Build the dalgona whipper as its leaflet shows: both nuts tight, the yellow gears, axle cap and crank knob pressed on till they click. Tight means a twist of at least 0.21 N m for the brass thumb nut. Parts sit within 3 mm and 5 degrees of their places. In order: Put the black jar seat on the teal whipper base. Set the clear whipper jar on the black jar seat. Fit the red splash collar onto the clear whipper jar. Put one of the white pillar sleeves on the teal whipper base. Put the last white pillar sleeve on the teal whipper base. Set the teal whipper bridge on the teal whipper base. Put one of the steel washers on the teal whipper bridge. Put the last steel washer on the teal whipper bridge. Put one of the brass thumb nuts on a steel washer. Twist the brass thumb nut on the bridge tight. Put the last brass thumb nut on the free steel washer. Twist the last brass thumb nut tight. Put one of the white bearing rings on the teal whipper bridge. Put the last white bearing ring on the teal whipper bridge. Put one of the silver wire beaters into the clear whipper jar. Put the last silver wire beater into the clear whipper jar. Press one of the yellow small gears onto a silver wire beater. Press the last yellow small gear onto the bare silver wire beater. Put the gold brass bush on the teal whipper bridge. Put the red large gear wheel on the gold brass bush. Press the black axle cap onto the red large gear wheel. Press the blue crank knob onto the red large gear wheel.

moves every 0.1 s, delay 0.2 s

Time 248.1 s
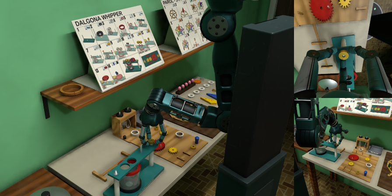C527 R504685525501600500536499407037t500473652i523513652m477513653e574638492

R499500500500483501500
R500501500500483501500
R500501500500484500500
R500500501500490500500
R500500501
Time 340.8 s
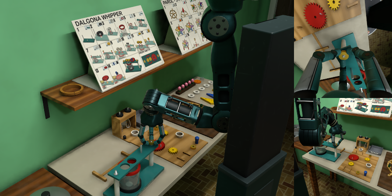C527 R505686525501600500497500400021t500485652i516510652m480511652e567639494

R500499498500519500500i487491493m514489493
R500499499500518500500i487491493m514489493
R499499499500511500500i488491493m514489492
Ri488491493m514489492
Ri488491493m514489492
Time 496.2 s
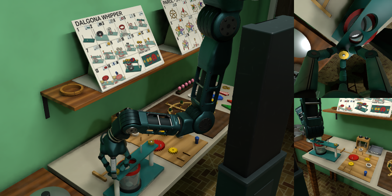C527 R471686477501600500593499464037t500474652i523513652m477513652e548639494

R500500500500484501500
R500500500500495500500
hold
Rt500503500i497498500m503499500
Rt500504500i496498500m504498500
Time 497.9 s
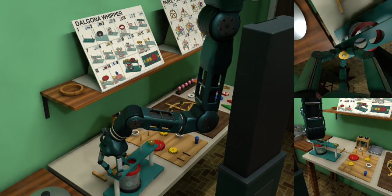C527 R471686477501600501600499492021t500483652i517510652m483510652e550640495

R500499500500520500500
R500499500500519500500
R500499500500519500500
R501499501500519500500
R501499501500519500500
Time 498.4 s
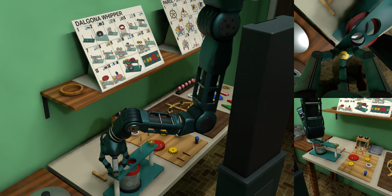C527 R471686477501600500591499459021t500483652i517510652m484509652e547639493

R501499500500519500500
R501499500500519500500
R501500500500519500500
R501500500501519499500
R501500500501519499500
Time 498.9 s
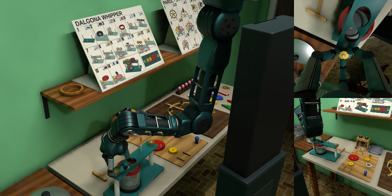C527 R471686477500600499571499429021t500482652i517510652m484509652e543639491

R501500500500519500500
R501500500500519500500
R501500501500520500500i483491491m516492491
R501500500500519500500
R501500500500517499500
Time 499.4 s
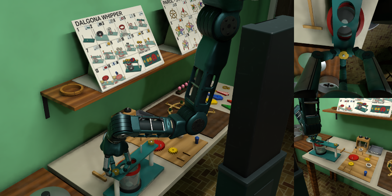C527 R471686477500600500541500409021t500482652i517510652m484509652e537637488

R500500500500510499500
hold
hold
Rt500508496i488493494m512494494
Rt500502499i496498499m504498499
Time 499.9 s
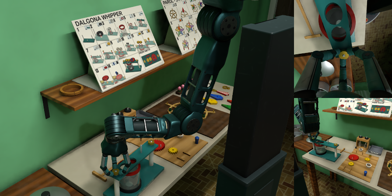C527 R471686477501600500522499402021t500482652i517510652m484509652e535637487

Rt500499500i501500500m499500500
Rt500499500i501501500
Rt500498500i501501500m499501500
Rt500498500i502501500m498501500
Rt500494500i505503500m495503500
Ri504502500
Rt500496500
Rt500498500
R500500500500498500500
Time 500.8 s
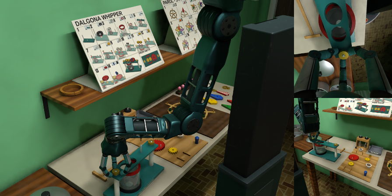C527 R471686477501600500522499402035t500475652i523513653m478513652e535637487

R500499499500491500500
R500499499500483500500
R500499500500476500500
R501499500500472500500
R501500500500470500500
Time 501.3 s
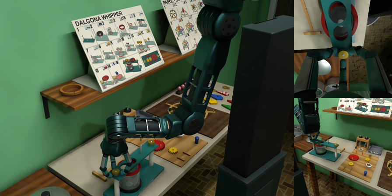C527 R471686477501600500539499408037t500474652i523513653m477513652e538637488

R500500500500469501500
R500500500499469501500
R500500500499470500500
R500500501500470500500
R500500501500470501500
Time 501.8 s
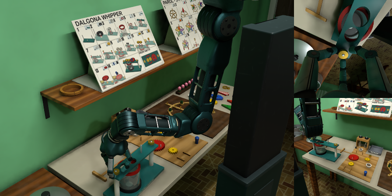C527 R471685477501600500583499444037t500474652i523513653m477513652e546639493

R500500501500470501500
R500500501500472500500
R500500501500483500500
hold
hold
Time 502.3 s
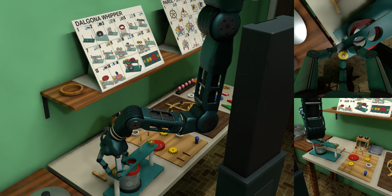C527 R471685477501600501600499494037t500474652i523513653m477513652e551640495

Rt500502501i496498500m503498500
Rt500504501i495497500m504497500
Rt500505500i495497500
Rt500506500i495497500m505497500
Rt500506500i495497500m505497500
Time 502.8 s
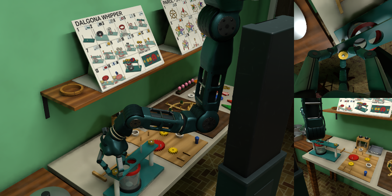C527 R471685477500600500600500495030t500476653i520511653m480512653e551640495

Rt500505500i495497500m501500500
Rt500502499i497498498m503498498
Rt500506497i491495495m510495495
Rt500510495i486492492m515492493
Ri487493493
R500499500500502500500t500509496
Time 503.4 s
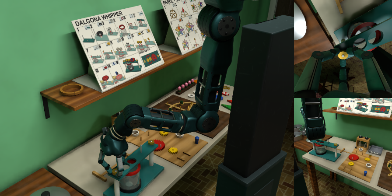C527 R471686477501600500600499495022t500482652i516509653m482510653e551640495

R500499500500509500500
R500500500500516500500
R500500499500519500500
R500499499500519500500
R500499500500519500500i487493493
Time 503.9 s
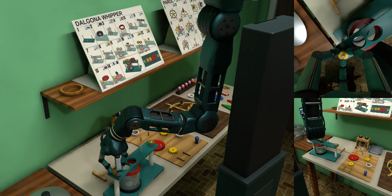C527 R471686477501600500597499476021t500482652i516509653m482510653e550639494

R500499500500519500500t500511495i485492492m515491492
R499499500500519500500i484492492m516491492
R499500500500519500500t500512494i483491491m517490491
R499499500500519500500i483491490m518490490
R499499499500519500500i483491490
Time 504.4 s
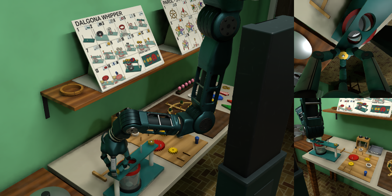C527 R471686477501600500582499443021t500483652i516509652m482510653e546639492

R499499499500519500500i483491490
R499499499500519500500
R499499500500519500500
R500499500500520500500i482491491m518490491
R499499500500519499500i483491491m518490491
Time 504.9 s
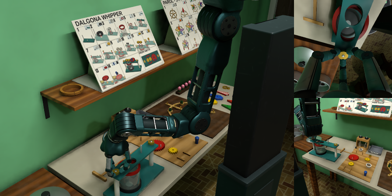C527 R471686477500600499557499418021t500483652i516509652m482510652e541638490

R499499500500519499500i483491491m518490491
R500499500500519500500i482491490
R500499500500518500500i482491490m518490490
R499499500500511500500i482492491
Ri482492490m518490490
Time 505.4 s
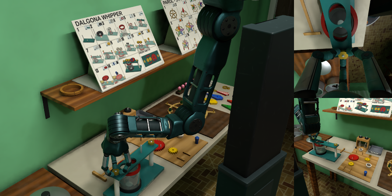C527 R472686477500600499525499403021t500483652i516509652m482510653e536637487

Ri482492491
Ri482492491
Rt500508496i487494494m513493494
Rt500502499i496498498m504498498
Rt500499500i501500500m499500500
Rt500499500m499501500
Rt500498500i501501500m499501500
R500500500t500498500i501501500m498501500
Rt500494500i505503499m495503500
Rt500494500i505503499m496502500
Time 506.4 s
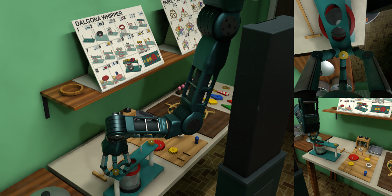C527 R471685477500600499522499402026t500480652i519511653m480511653e535637487

hold
Rt500498500i502501500
R500500500500498499500t500499500
R499500499500491499500
R498500499500483500500
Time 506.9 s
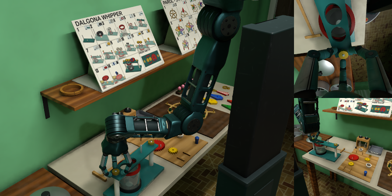C527 R471685477500600499522499402037t500474652i524514652m476514653e535637487

R499500499500476500500
R500500500500471500500
R500500500500469501500
R500500501500470501500
R500500501500470501500
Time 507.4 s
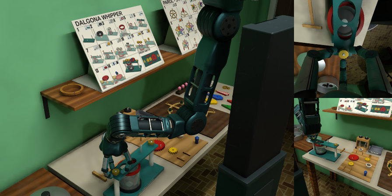C527 R471685477501600500559499419038t500473652i524514652m476514653e541638490

R500500500500469500500
R500500500500469500500
R501500500500470500500
R501500500499470500500
R500500500499472501500
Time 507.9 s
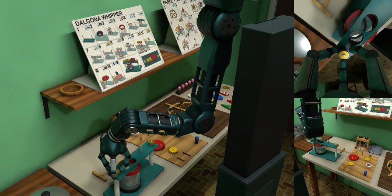C527 R471685477501600501593499464038t500473652i524514652m476514653e548639494

R500500501500484501500
R500500501500495500500
hold
Rt500503500i497498500m504498499
Rt500505500i496498500m505497499
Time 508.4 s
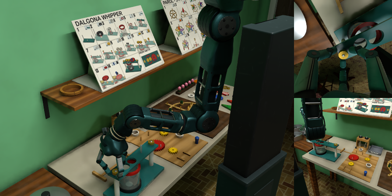C527 R471685477501600500600499495038t500473652i524514652m476514653e550640495

Ri496498500m505497500
Rt500505500i496497500m504498500
Rt500505500i496497500m499500500
R500500500t500505500i496497500
Rt500505500i500500499
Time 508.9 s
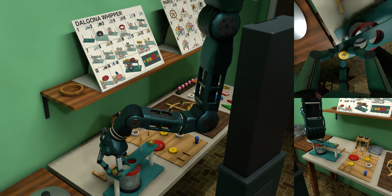C527 R471685477501600500600499495027t500480652i519511653m481511653e550640495

Rt500502499i495497498m505497499
Rt500506496i489494494m511493495
Rt500510495i484491492m516491493
R500500500500502500500t500508496i487493494m511494495
R500500500500509500500
R500500500500515500500
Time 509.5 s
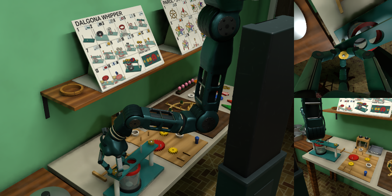C527 R471686477501600500600499494022t500483652i517510652m482510652e550640495

R501500501500518500500
R501499501500519500500
R501500501500520500500
R501500500500519500500
R501499500501519500500
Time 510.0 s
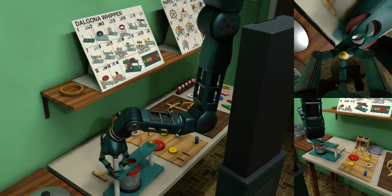C527 R471686477500600500592499462022t500483652i517510652m482511652e548639494

R501500501501519500500
R501500500500519500500
R501500500500519499500
R501500500500519499500
R501499500500519500500
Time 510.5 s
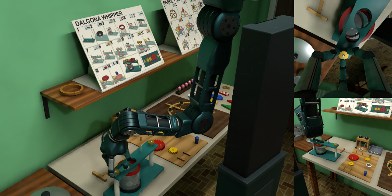C527 R471686477500600500573500432022t500483652i517510652m482511652e544639491

R501500500500519500500i489492495m511494495
R500500500500519500500i489492495
R500500500500519500500i489492495
R500499500500519499500i489492494
R500499500500519499500i489492494
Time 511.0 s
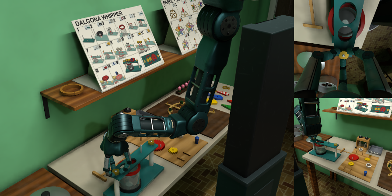C527 R471686477500600499544500410022t500483652i517510652m482510652e539638489

R500500500500517500500i489492494
R500499499500510500500i489492494
Ri489491494
Ri489491494
R500499500500500500500i489491494
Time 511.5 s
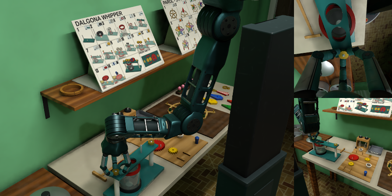C527 R471686477501600499522499402022t500483652i517510652m482510652e535637487

Rt500506498i492494496m507496497
Rt500502499i498498499m502499499
Rt500499500i501500500m499500500
Rt500499500i501501500m499501500
Rt500498500i501501500m499501500
Rt500498500i502501500m498501500
Rt500494500i504502500m496503500
Rt500494500m497502500
Rt500495500
hold
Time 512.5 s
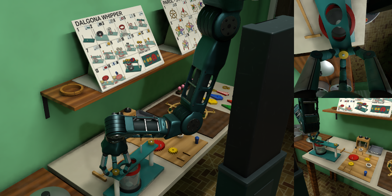C527 R471685477500600499522499402032t500477652i522512653m478513652e535637487

R500501500500498500500
R500501499500491500500
R500501499500483500500
R500500500500476500500
R500499501500472500500
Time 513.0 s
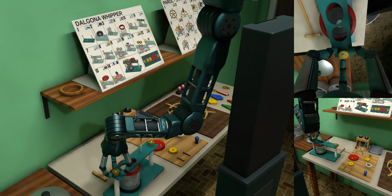C527 R471686477501600499531499405037t500474652i523513653m477513652e537637488

R500500501500470500500
R500500501500469501500
R500500501500469501500
R500500500500470500500
R500500500500470500500
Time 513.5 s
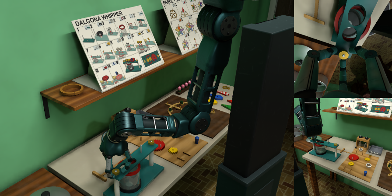C527 R471686477501600500576499435037t500474652i523513653m477513652e545639492

R500500500499470501500
R500500500499469500500
R501500500500472500500
R501500500500484501500
R500500501500495501500
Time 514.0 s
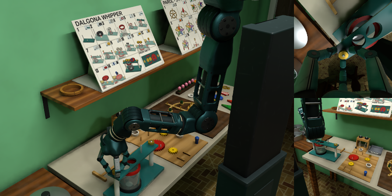C527 R471685477501600500599499486037t500474652i523513653m477513652e550640495

hold
Rt500503500i496498500m503498500
Rt500505500i495497500m504498500
Ri495497499m504497500
Rt500505500i495497499m504497500
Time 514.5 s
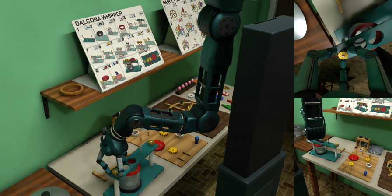C527 R471686477500600500600500495034t500475652i522512653m478513653e551640495

Rt500505500i495497500m505497500
Rt500505500m500500499
R500500500t500501499i498499499m503498498
Rt500505497i492496495m510494495
Rt500509496i488493493m514492494
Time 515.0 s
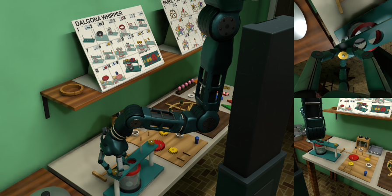C527 R471685477500600500600500495024t500481653i517510653m481511653e551640495

hold
R500500500500502500500
R500500500500509500500
R500500500500515500500
R500500500500518500500
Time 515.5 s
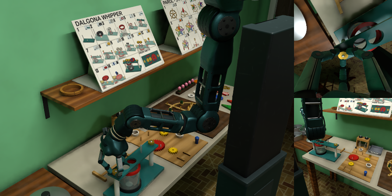C527 R471686477500600500599500489022t500482652i516509652m482510652e551640495

R500500500500519500500
R500500500500520500500
R500500500500520499500
R500500500500519499500
R500500500500519500500t500508496i488494494m513493494
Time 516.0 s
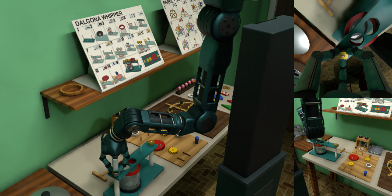C527 R471686477501600500589499455021t500482652i516509652m482510652e547639493

R500500500500519500500t500507496i489494494
R500500500500519500500i489494494
R500500500500519500500t500509496i487493493m514492493
R499500500500519500500t500510496i486493493m516491492
R499500500501519499500t500507497i489495495m513493494
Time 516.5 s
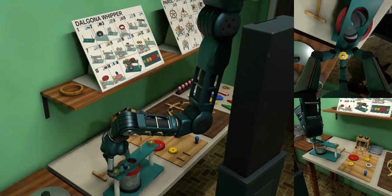C527 R471686478500600499568499426021t500482651i515509652m482510652e543639491

R499500500501519499500t500508496i487494493m514492493
R499500500500519500500t500510495i486493492m516491492
R499500501500519500500t500511495i484492491m517490491
R499500501500519500500i484492491
R499500501500517500500i484492491
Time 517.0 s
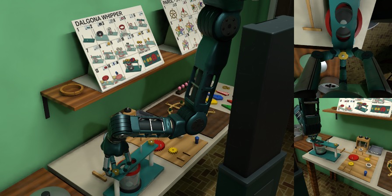C527 R472686478500600500537499407021t500483651i516509652m482510652e538637488

R499500501500510500500i484492491
Ri484492491
Ri484492491
Ri484492491m518491491
Rt500507497i488495494m513493494
Rt500502499i496498498m504498498
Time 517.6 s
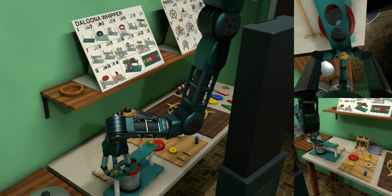C527 R472686477500600500522500402022t500482652i516509652m481511652e535637487

Rt500499500i501500500m499500500
Rt500499500m499501500
Rt500498500i501501500m499501500
Rt500497500i501501500m498501500
R500500500t500494500i504503500m496502500
Ri505503500m497502500
Rt500496501
Ri502501500
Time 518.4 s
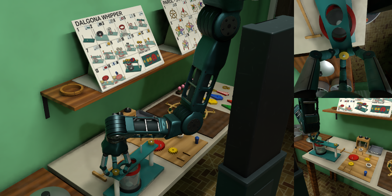C527 R471686478500600500522500402032t500477652i520512652m478513653e535637487

R500500500500499500500
R500500500500492500500t500499500
R501500499500485500500
R501500500500482500500
R499500500500482500500
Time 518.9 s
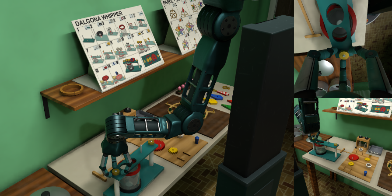C527 R471686478500600500530500405037t500474653i523513652m477513653e537637488

R499500500500482500500
R499499500500482500500
R500499500500481500500
R500500500500482500500
R500500500500482500500
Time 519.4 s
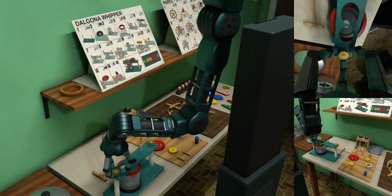C527 R471686477501600500560499420037t500473652i523513652m477513653e542638490

R500500500500482500500
R500500500500482501500
R499499500499484501500
R500500500499490500500
hold
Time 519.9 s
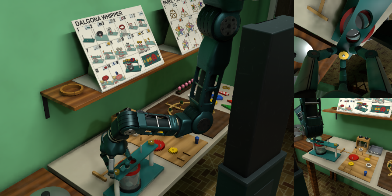C527 R471686477501600500584500445037t500473652i523513652m477513653e546639493

R500500500
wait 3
R501500500t500503500i497498500m503498500
Rt500505500i496498500m505497500
Rt500505500i496498500
Rt500505500i496498500m505497500
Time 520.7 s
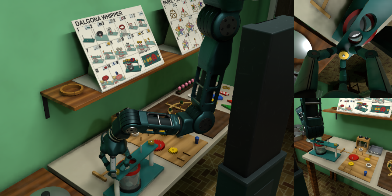C527 R471685477501600500587499450034t500475652i522513652m478513653e547639493

Rt500505500i496498500m505497500
Rt500505500i496498500m501500499
Rt500501500i499500500m502499499
Rt500514493i482490490m520488489
Rt500523486i471483479m532482478
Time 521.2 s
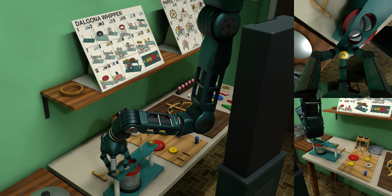C527 R471685477501600500587499450024t500481653i517510653m481511653e547639493

Rt500524485i470483478m533481476
R500500500t500523486m532482477
Rt500522487i472484480
hold
Rt500525485i468482476m536479473
Rt500528482i465480471m539478468
Rt500522487i471484479m533481476
Ri472485480m532481477
Ri472485480
